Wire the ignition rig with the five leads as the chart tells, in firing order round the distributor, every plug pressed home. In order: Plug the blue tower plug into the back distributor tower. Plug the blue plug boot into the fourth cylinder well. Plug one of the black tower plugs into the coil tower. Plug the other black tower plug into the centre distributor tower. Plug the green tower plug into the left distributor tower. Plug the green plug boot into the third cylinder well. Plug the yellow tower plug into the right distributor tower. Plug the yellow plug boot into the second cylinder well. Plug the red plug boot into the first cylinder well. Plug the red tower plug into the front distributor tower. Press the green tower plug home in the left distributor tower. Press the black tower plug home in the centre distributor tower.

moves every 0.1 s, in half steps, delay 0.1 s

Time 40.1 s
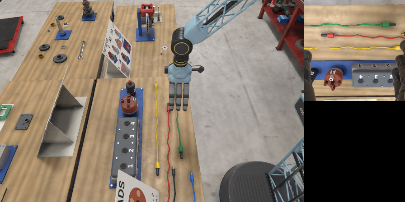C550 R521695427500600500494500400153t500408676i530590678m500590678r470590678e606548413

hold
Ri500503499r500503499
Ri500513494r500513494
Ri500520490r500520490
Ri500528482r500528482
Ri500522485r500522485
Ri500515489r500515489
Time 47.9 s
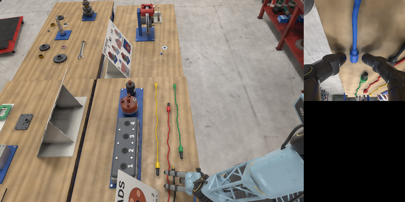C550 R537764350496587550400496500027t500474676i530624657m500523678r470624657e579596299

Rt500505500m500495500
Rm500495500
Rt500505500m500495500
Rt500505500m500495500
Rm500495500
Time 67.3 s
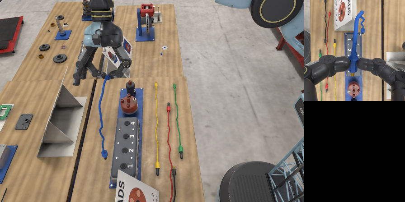C550 R457627383498591458400500506009t500481658i530594677m500514660r470594677e573571393

hold
hold
hold
hold
hold
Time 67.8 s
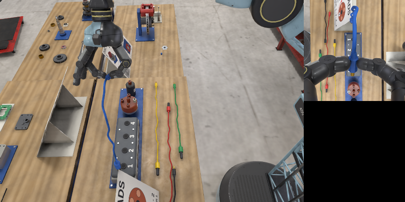C550 R457627383498591458400500506009t500481658i530594677m500514660r470594677e573571393

hold
hold
hold
hold
hold
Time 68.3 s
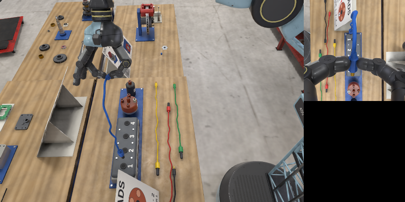C550 R457627383497591458400500506009t500481658i530594677m500514660r470594677e573571393

hold
hold
hold
hold
hold
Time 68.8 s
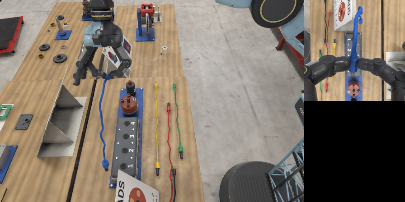C550 R457627383498591458400500506009t500481658i530594677m500514660r470594677e573571393

hold
hold
hold
hold
hold
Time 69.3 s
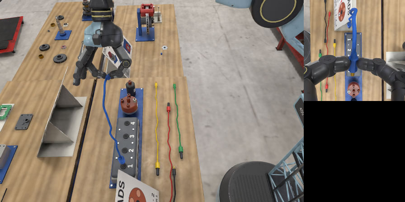C550 R457627383498591458400500506009t500481658i530594677m500514660r470594677e573571393

hold
hold
hold
hold
hold
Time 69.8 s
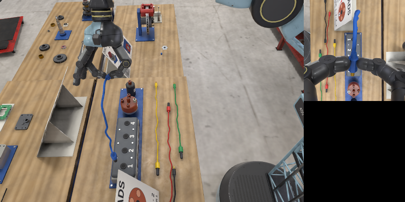C550 R457627383497591458400500506009t500481658i530594677m500514660r470594677e573571393

hold
hold
hold
hold
hold
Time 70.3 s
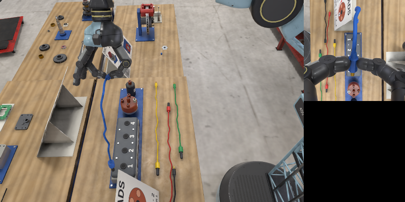C550 R457627383498591458400500506009t500481658i530594677m500514660r470594677e573571393

hold
hold
hold
hold
hold
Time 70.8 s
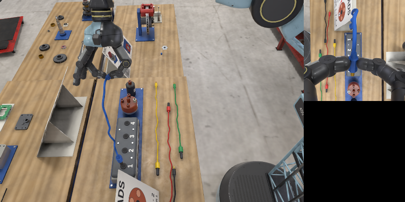C550 R457627383498591458400500506009t500481658i530594677m500514660r470594677e573571393

hold
hold
hold
hold
hold
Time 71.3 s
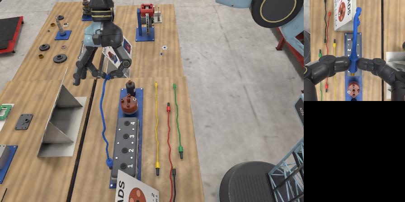C550 R457627383498591458400500506009t500481658i530594677m500514660r470594677e573571393

hold
hold
hold
hold
hold
